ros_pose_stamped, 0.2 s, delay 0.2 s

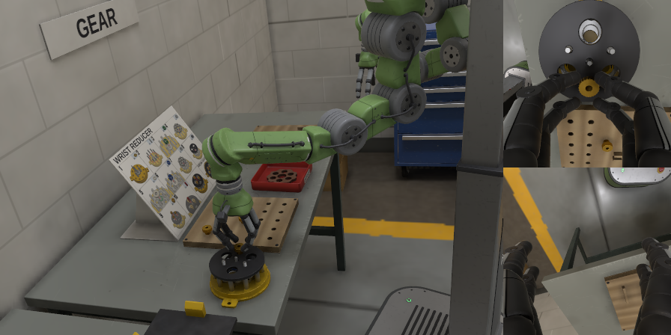R 376 -373 144, 0 0 -100, 0 100 0, 126, tips 18 -74 147, 18 74 147, -18 74 147, -18 -74 147. L 329 583 76, 0 1 -100, 95 32 0, 16, tips 19 16 147, 18 -16 147, -18 -16 147, -18 16 147. Base. Camera -330 1333 761, 55 -71 -44, -82 -56 -14
right_pose: {position: {x: 0.3757, y: -0.3726, z: 0.1442}, orientation: {x: 0.000, y: 1.000, z: 0.001, w: 0.000}}
right_gripper: {position: 0.1261}
right_thumb: {thumb_x: 0.0184, thumb_y: -0.0738, thumb_z: 0.1467}
right_index: {index_x: 0.0184, index_y: 0.0737, index_z: 0.1467}
right_middle: {middle_x: -0.0184, middle_y: 0.0737, middle_z: 0.1467}
right_ring: {ring_x: -0.0184, ring_y: -0.0737, ring_z: 0.1467}
left_pose: {position: {x: 0.3295, y: 0.5828, z: 0.0763}, orientation: {x: -0.584, y: -0.812, z: -0.003, w: 0.001}}
left_gripper: {position: 0.0156}
left_thumb: {thumb_x: 0.0187, thumb_y: 0.0158, thumb_z: 0.1467}
left_index: {index_x: 0.0184, index_y: -0.0158, index_z: 0.1468}
left_middle: {middle_x: -0.0184, middle_y: -0.0160, middle_z: 0.1466}
left_ring: {ring_x: -0.0184, ring_y: 0.0159, ring_z: 0.1467}
base: {forward: 0.0000, left: 0.0000, turn_left: 0.000}

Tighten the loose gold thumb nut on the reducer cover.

right_pose: {position: {x: 0.3767, y: -0.3713, z: 0.1442}, orientation: {x: 0.000, y: 1.000, z: 0.001, w: -0.001}}
left_pose: {position: {x: 0.3312, y: 0.5835, z: 0.0745}, orientation: {x: -0.148, y: -0.989, z: -0.003, w: 0.000}}
left_gripper: {position: 0.0144}
left_thumb: {thumb_x: 0.0188, thumb_y: 0.0157, thumb_z: 0.1465}
left_index: {index_x: 0.0184, index_y: -0.0152, index_z: 0.1467}
left_middle: {middle_x: -0.0184, middle_y: -0.0158, middle_z: 0.1468}
left_ring: {ring_x: -0.0184, ring_y: 0.0153, ring_z: 0.1465}
